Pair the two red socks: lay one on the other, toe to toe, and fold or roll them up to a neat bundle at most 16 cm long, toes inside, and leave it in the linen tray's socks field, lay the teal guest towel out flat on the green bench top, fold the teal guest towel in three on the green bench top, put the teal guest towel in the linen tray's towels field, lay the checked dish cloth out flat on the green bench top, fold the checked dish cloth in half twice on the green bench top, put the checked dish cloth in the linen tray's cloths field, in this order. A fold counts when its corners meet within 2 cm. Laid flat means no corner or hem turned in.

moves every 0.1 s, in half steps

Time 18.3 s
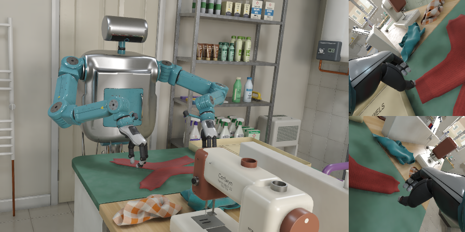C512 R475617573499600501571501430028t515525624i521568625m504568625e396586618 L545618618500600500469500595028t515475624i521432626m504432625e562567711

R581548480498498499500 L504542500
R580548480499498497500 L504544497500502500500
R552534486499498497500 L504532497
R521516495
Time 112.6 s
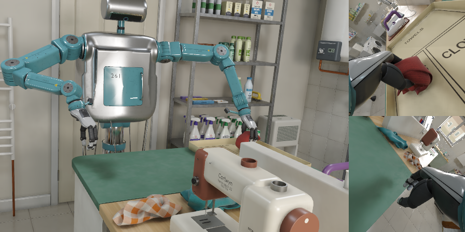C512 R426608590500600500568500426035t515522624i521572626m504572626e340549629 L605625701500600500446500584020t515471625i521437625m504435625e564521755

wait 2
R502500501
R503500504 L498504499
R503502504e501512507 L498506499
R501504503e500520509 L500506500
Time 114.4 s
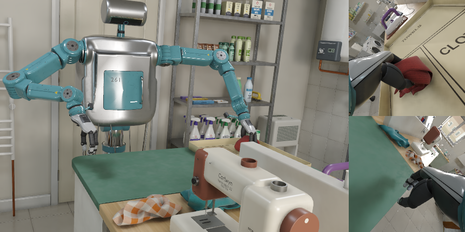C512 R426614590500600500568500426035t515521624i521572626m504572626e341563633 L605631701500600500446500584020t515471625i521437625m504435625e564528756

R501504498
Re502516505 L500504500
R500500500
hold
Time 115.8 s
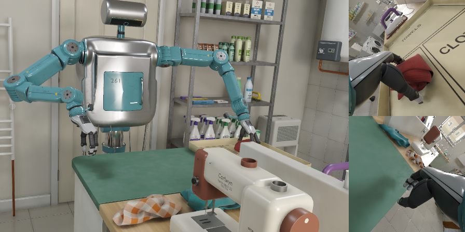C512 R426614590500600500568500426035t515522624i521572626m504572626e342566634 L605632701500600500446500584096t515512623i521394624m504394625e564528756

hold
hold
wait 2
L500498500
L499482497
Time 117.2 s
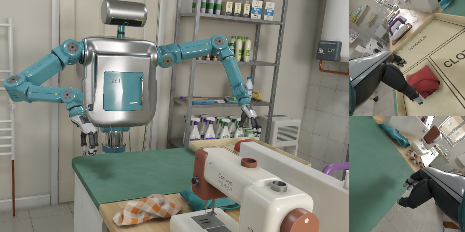C512 R426614590500600500568500426035t515522624i521572626m504572626e342566634 L603610699501600500446500584096t515512623i521394624m504394626e562509756

L487458489
L491470491
L496488496
hold
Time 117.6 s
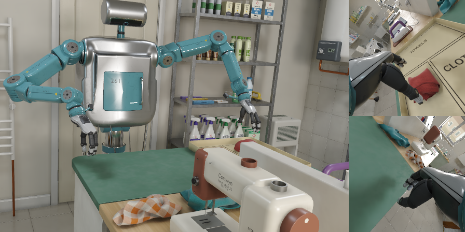C512 R426614590500600500568500426035t515521624i521572626m504572626e342566634 L601605698501600501446500584096t515512623i521394624m504394626e560503755

hold
L500500500498502499500
hold
hold
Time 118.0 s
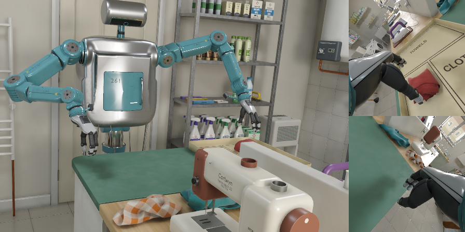C512 R426614590500600500568500426035t515521624i521572626m504572626e342566634 L601605698501600500447501585096t515512623i521394624m504394626e560503756

hold
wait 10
L505502494500514500500t500497501i500505501m500502500e502524519
L508506488500528500500t500491502i500511502m500507500
R500500500 L513506488502538501500t500487501i500515501m500512500e505566543
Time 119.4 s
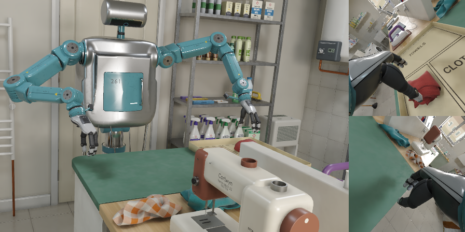C512 R426615590500600500568500426035t515522624i521572626m504572626e342566634 L602605695501600496453504588092t515507625i521402626m504398625e560505757

L518508491506544501500t500488500i500513500m500511500
L521516495509546500500t500490500i500510500m500512500
L521516497508542497500t500489500i500511500m500512500e506596528
L516510490503536499500t500487500i500512500m500512500
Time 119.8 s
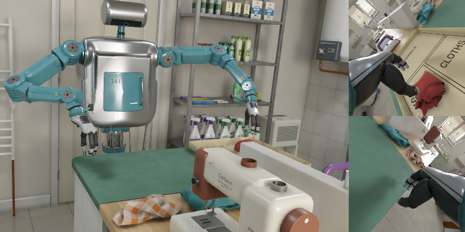C512 R427614590500600500568500426035t515521624i521572626m504572626e341566634 L605607693500600499482501598063t515493625i521417626m504413626e562522764

L511504487500534500500t500489500i500511500m500512500
L512508495501532498500t500490500i500512500m500512500
L512508490501532498500t500491500i500505500m500512500
L510508485500534500500t500491500i500505500m500506500
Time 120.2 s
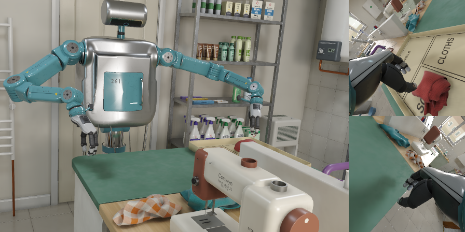C512 R426614590500600500568500426035t515522624i521572626m504572626e341566634 L607608691500600499506501600037t515480625i521429626m504428626e560544763

L510508485500534500500t500497500m500505500
L512506486503534499500t500497500
L511504487503532499500t500496499i500504499m500503499
L504502491500520500500t500498500i500501500m500501500
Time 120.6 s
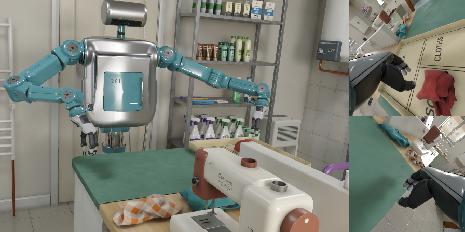C512 R426615590500600500568500426035t515521624i521572626m504572626e341566634 L609610688500600499530501595029t515476624i521432625m504431625e561553749

hold
Li500498500m500499500
Li500499500
hold
B500501500
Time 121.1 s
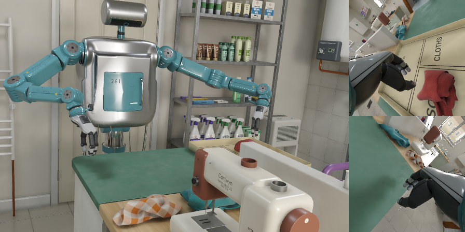C512 R426615590500600500568500426035t515522624i521572626m504572626e341566634 L609610688500600499531500595030t515476625i521431625m504430625e562553748

L498500499
L496500498 B500502500
L495500497 B500503500
L496500496 B500504500
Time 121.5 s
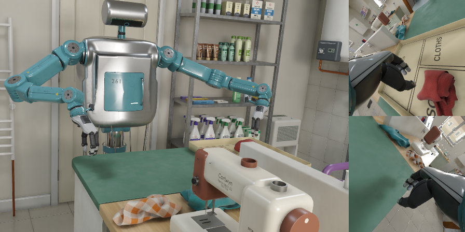C512 R427615591500600500568500426035t515522624i521572626m504572626e342566635 L609610688500600500531500595030t515476625i521431625m504430625e562553749

L494500495 B500504500
L491500496 B500505500
L488500496 B500506500
L487500494 B500506500
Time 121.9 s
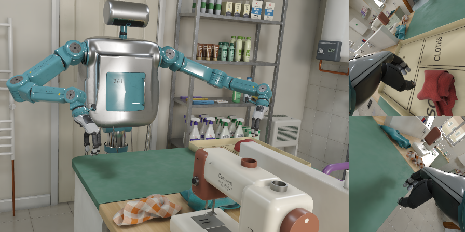C512 R429615591500600500568500426035t515521624i521572626m504572626e344566635 L609610688500600500531500595030t515476625i521431625m504430625e564553752

L487500494 B500507500
L486500493 B500508500
L484500492 B500509500
L484500492 B500509500
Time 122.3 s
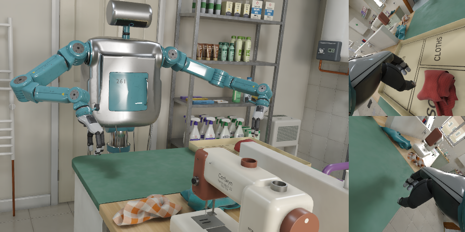C512 R433614593500600500568500426035t515522624i521572626m504572626e347566637 L609610688500600500531500595030t515476625i521431625m504430625e567553755

L482500491 B500510500
L480500490 B500511499
L480500490 B500511499
L479500489 B500511500
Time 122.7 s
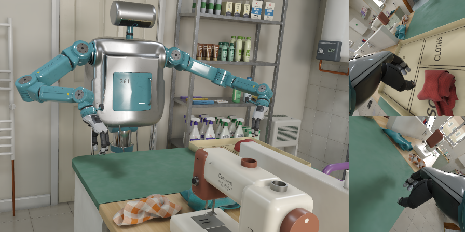C512 R437614595500600500567500426035t515521624i521572626m504572626e351566639 L610610687500600500531500595030t515476625i521431625m504430625e571552759

L477500488 B500512500
L477500488 B500513500
L477500488 B500514500
L475500488 B500514500
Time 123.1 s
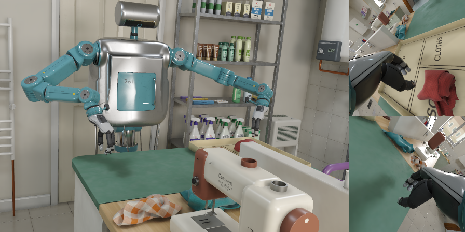C512 R442614598500600500567500426035t515522624i521572626m504572626e357566642 L610610688500600500531500595030t515476625i521431625m504430625e576551764

L473500487 B500514500
L473500487 B500514500
L473500487 B500515500
L473500487 B500516499
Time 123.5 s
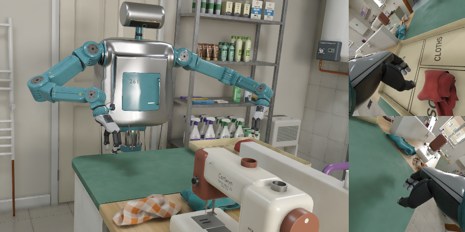C512 R448615601500600500567500426035t515521624i521572626m504572626e362566644 L610610687500600500531500595030t515476625i521431625m504430625e582550768

L471500486 B500516499
L470500485e496504503 B500516500
L470500485 B500516500
L470500485 B500516500
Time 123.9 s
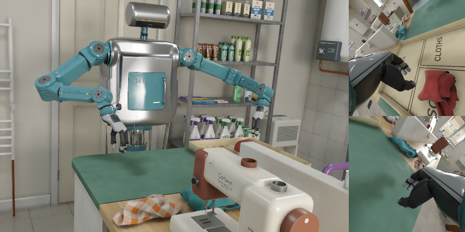C512 R454614604500600500567500426035t515521624i521572626m504572626e369566648 L610610687500600499531500595030t515476625i521431625m504430625e588550772

L470502485 B500517500
L470500485 B500517500
L470500485 B500517500
L468500484 B500517500
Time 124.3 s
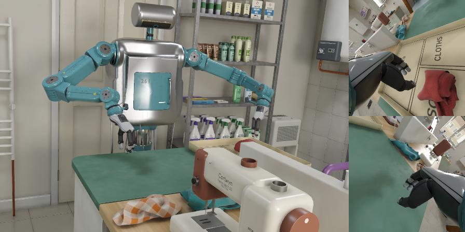C512 R461615607500600500567500426035t515522624i521572626m504572626e376566651 L610610687500600500531500595030t515476625i521431625m504430625e594550775

L468500484 B500517499
L470500485 B500517499
L470500485 B500517500
L468500484 B500517500
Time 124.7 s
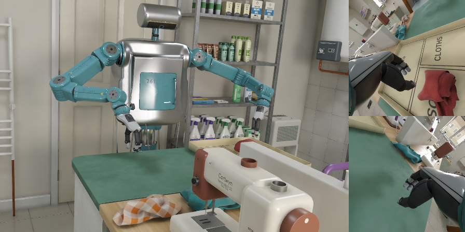C512 R468614610500600500567500426035t515522624i521572626m504572626e382566655 L610610687500600500531500595030t515476625i521431625m504430625e601551777

L468498484 B500517500
L470500485 B500517500
L470500485 B500516500
L470500485 B500516500
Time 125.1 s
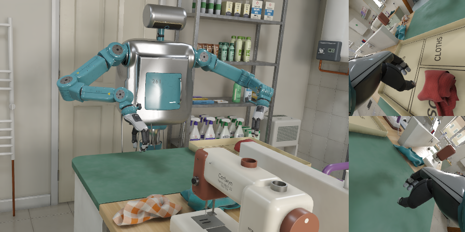C512 R475614614500600500567500426035t515522624i521572626m504572626e389566658 L610610687500600499531500595030t515476625i521431625m504430625e608553779

L470500485 B500516500
L471500486 B500516499
L471500486 B500516499
L471500486 B500515500
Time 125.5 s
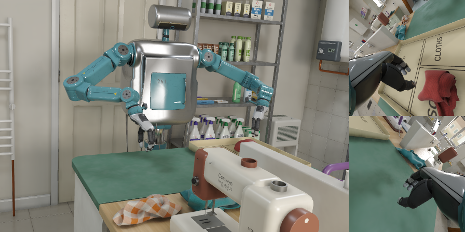C512 R481614617500600500567500426035t515522624i521572626m504572626e395566661 L610610687500600500531500595030t515476625i521431625m504430625e614556780

L473500487 B500515500
L473500487 B500514500
L475500488 B500514500
L475500488 B500514500
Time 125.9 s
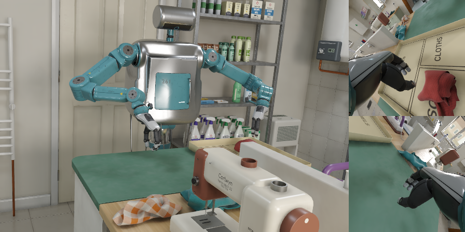C512 R486614619500600500567500426035t515521624i521572626m504572626e401566664 L610610687500600500531500595030t515476625i521431625m504430625e619558781

L477500488 B500513500
L477500489 B500512500
L477500488 B500512499
L478500489 B500511499
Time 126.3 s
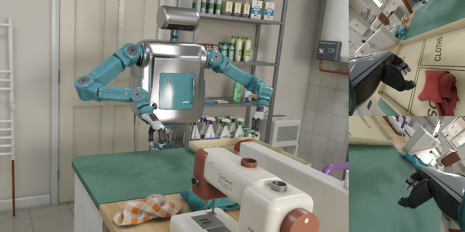C512 R491615622500600500567500426035t515521624i521572626m504572626e406566666 L609610687500600500531500595030t515476625i521431625m504430625e623561781

L480500490 B500511500
L482498491 B500510500
L484498492 B500509500
L484500492 B500509500
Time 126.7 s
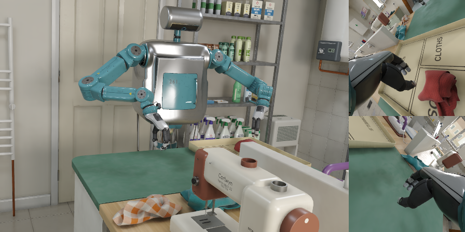C512 R495614624500600500567500426035t515522624i521572626m504572626e410566668 L610610687500600499531501595030t515476625i521431625m504430625e627563780

L484502492 B500508500
L487500494 B500508500
L487500494 B500507500
L487500494 B500506500
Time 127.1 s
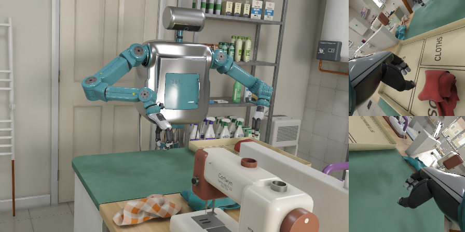C512 R498614625500600500567500426035t515521624i521572626m504572626e413566670 L610610687500600499531500595030t515476625i521431625m504430625e629565780

L489500495e492516494 B500505500
L491500496 B500504500
L493500496e491516496 B500504500
B500503500
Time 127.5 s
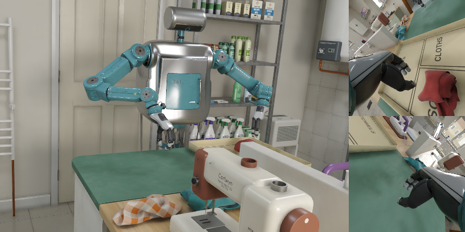C512 R500614626500600500567500426035t515522624i521572626m504572626e415566671 L610610687500600499531501595030t515476625i521431625m504430625e629568780

L498500499 B500502500
L496500498
hold
hold
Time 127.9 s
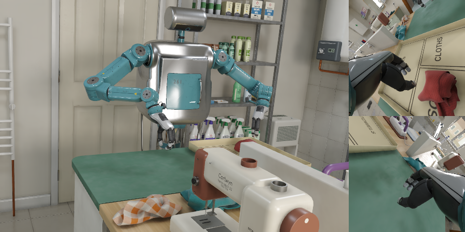C512 R500614626500600500567500426035t515522624i521572626m504572626e416566671 L609610687500600499531500595030t515476625i521431625m504430625e629568780

hold
L511502510493510505500t500501500i500499500m500499500
L519502520487518509500t500502500i500498500m500498500
L524502523486520511500
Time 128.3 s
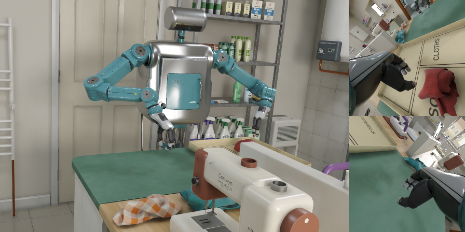C512 R500614626500600500567500426035t515522624i521572626m504572626e416566671 L612610689495600494539508592033t515477625i521429625m504429625e630566784

L523502522485520513500
L520502519485520513500
L520504519484522510500
L518504518484522510500
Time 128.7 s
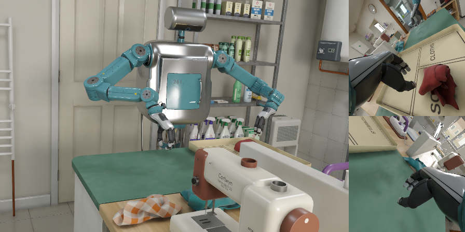C512 R500614626500600500567500426035t515522624i521572626m504572626e416566671 L616611693485598484552522583034t515478625i521429625m504428625e630564789

L515504519485520513500
L514506518485520513500
L514508518484522510500
L512510517484522510500
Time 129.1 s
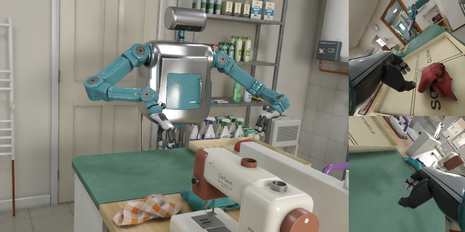C512 R500614626500600500567500426035t515521624i521572626m504572626e416566671 L619612697473593476561536571034t515478625i521429625m504428625e628567790

L509510513486522511500
L505508512486522511500
L504508511486520511500
L502512510486520511500
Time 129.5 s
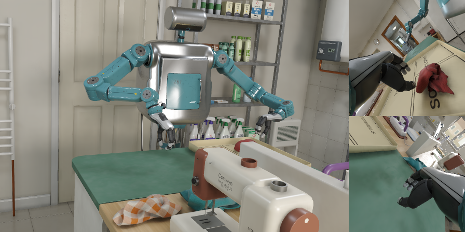C512 R500614626500600500567500426035t515522624i521572626m504572626e416566671 L619613699461587470567549556034t515478625i521429625m504428625e626572787

L500514509486520511500
L498518508492512507500
L496524505
L495534506
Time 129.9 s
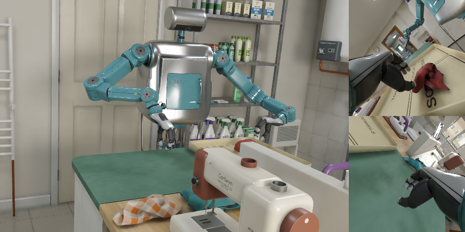C512 R500614626500600500567500426035t515522624i521572626m504572626e416566671 L618618700455584469569555548034t515478625i521429625m504428625e624575783

L494538508
L496524507
L499508502
hold
hold
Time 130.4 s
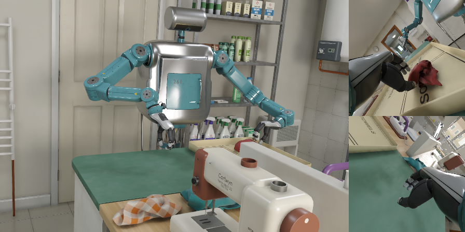C512 R500614626500600500567500426035t515521624i521572626m504572626e416566671 L618622701455584469569554548034t515478625i521429625m504428625e623577782

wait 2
L496506498498502499500
L493514496
L489516495
L487514496
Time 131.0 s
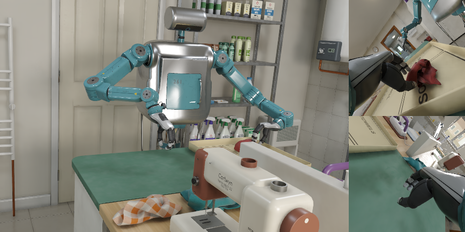C512 R500615626500600500567500426035t515522624i521572626m504572626e416566671 L617624701455584469569555547034t515478625i521429625m504428625e622578781

L484512497
L482508496500502500500
L481506493
L483504494
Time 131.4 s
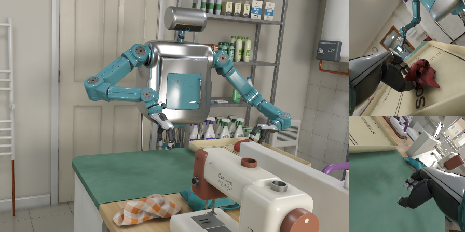C512 R500614626500600500567500426035t515521624i521572626m504572626e416566671 L613626700455584469570554547034t515478625i521429625m504428625e621579781

L488502497
hold
hold
hold
Lt500494500i500505500m500505500
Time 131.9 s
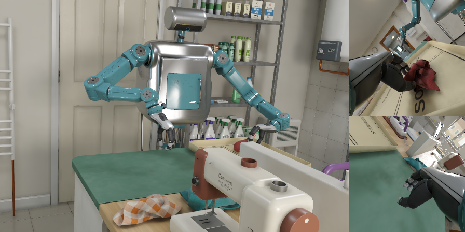C512 R500614626500600500567500426035t515521624i521572626m504572626e416566671 L611626699455584469570554547034t515478625i521429625m504429625e621580781

hold
Lt500494500i500506500m500505500
Lt500495500i500506500m500505500
Lt500495500i500506500m500505500
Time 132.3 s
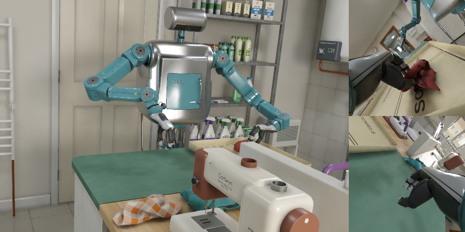C512 R500614626500600500567500426035t515521624i521572626m504572626e416566671 L611626699455584469570554547020t515471625i521436626m504435625e621580781

Lt500495500i500506500m500505500
Lt500495500i500506500m500505500
Lt500495500i500506500m500505500
Lt500494500i500507500m500505500
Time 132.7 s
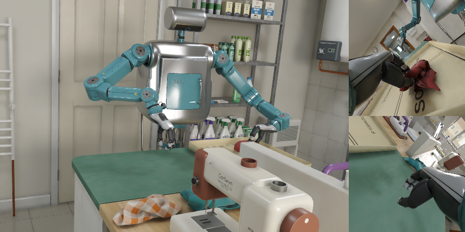C512 R500614626500600500567500426035t515521624i521572626m504572626e416566671 L611626699455584469570554547009t515466625i521442626m504441625e621580781

Lt500494500i500507500m500505500
Lt500493499i500508499m500505500
Lt500491499i500509498m500506500
Lt501495498m500507499
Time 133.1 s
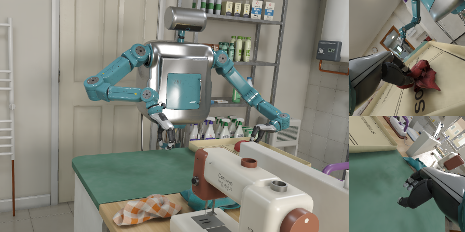C512 R500614626500600500567500426035t515521624i521572626m504572626e416566671 L611626699455584469570554547005t514465626i522447627m504445627e621580781

Li499505499m500507499
Lt501494498m500508498
L497494496501500498500t502480494i498511496m501505497
L493480492505498494500t503468488i498518492m501508494
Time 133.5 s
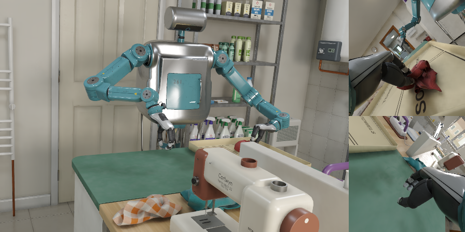C512 R500615626500600500567500426035t515522624i521572626m504572626e416566671 L611625699456585470570553547003t514467626i521449626m504448626e621579782

L488472488507498490500t505458481i498524488m502511492
L486472488507498490500m501512493
L485472490506498492500
L481476489507500490500
